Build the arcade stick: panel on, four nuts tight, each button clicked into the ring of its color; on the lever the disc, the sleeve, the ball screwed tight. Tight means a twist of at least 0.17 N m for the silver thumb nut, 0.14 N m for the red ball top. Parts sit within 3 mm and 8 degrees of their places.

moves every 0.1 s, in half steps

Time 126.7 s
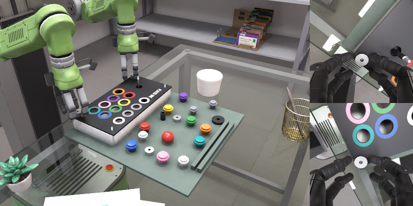C533 R442619424499600498567499426031t519476646i518524647m482523646r482476646e372576454 L476619482502600501521500402031t519524647i518476647m482477647r482523647e429576540

R509500495500390500500 L508500489500390500500
R508500498500390500500e509502495 L507500492500390500500e510514488
R509500500500390500500e505494497 L506502494500390500500e507502492
R510500502500390500500e507498496 L507502496500390500500e505498493
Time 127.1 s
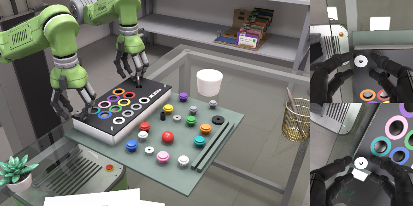C533 R444619425501600498600499501031t519476646i518524647m482523646r482476646e374578453 L479619480500600502587501451031t519524647i518476647m482477647r482523647e431579538

R510500502500390500500e507500496 L508500498500390500500e503500494
R508498502500390500500e505502497 L507498501500390500500e503498496
R507498505500390500500e504498498 L506500503500388500500e503500496
R506500506500390500500e500498500 L507500505500388500500e501502497
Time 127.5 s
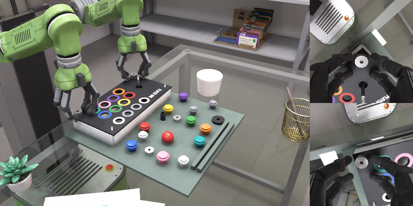C533 R445619426502600499566499575031t519476646i518524647m482523646r482476646e376578452 L481620481499600501595501533031t519524647i518476647m482477647r482523647e432579537

R505500509500388500500 L507498505500390500500e501496497
R503498510500390500500e498502501 L507498505500390500500e501498497
R501498511500390500500e496496500 L506498508500390500500e500500500
R500500513500390500500e494498501 L507498510500390500500e500500500
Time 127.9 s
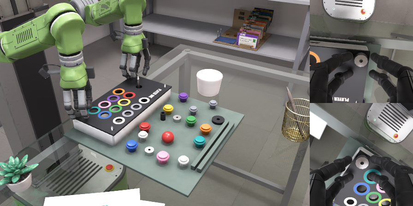C533 R445619428502600501488499599031t519476646i518524647m482523646r482476646e376578452 L482619482498600500539501592031t519524647i518476647m482477647r482523647e432579536

R499500514500390500500e494500501 L506500511500390500500e498500501
R499498514500390500500e494502501 L504498512500390500500e495498503
R494500514502390499500e492500502 L500498513500390500500e494500506
R489500513500390500500e488502504 L497502515500390500500e491502509
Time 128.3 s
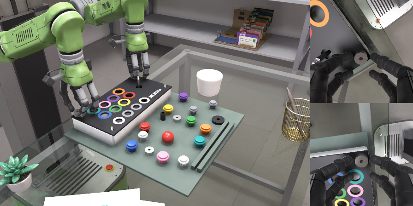C533 R443619430500600503418499557031t519476646i518524647m482523646r482476646e375578452 L483619485499600499457500590031t519524647i518476647m482477647r482523647e431579537

R485502510500390500500e486504503 L491502514500390500500e490502510
R484502508500388500500e492500502 L489502513500390500500e491508509
R487502505500414500500 L492502511500414500500
R494500501500460500500 L496500505500460500500
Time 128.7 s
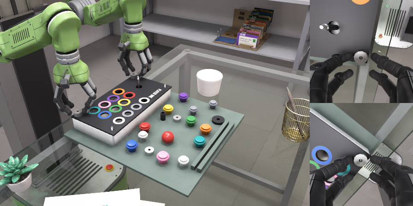C533 R440619431498600502400499491031t519476646i518524647m482523646r482476646e372579453 L481620487500600498409501542031t519524647i518476647m482477647r482523647e429580539

Rt500504500i500495500m500495500r500504500 L498498501500490500500t500494500i500506500m500505500r500495500
L500500500
Rt500504500i500495500r500504500 Lt500494500i500506500m500505500r500495500
Rt500504500i500495500m500495500r500504500 Lt500494500i500506500m500506500r500495500
